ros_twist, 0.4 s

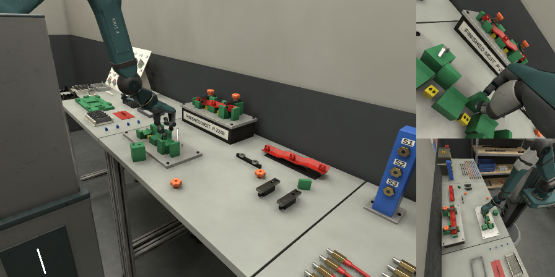R 24 -476 52, -8 -7 -99, 0 -100 7, 2, tips 16 34 124, 16 57 125, 7 45 62. Base. Camera -753 6 445, 68 -60 -42, -65 -76 3

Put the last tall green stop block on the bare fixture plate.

twist: {linear: {x: 0.000, y: 0.000, z: -0.003}, angular: {x: 0.00, y: 0.00, z: 0.00}}
gripper: {position: 0.000}
thumb: {thumb_x: 0.000, thumb_y: 0.000, thumb_z: 0.000}
index: {index_x: 0.000, index_y: 0.000, index_z: 0.000}
middle: {middle_x: 0.000, middle_y: 0.000, middle_z: 0.000}
cmd_vel: {linear: {x: 0.000, y: 0.000}, angular: {z: 0.000}}
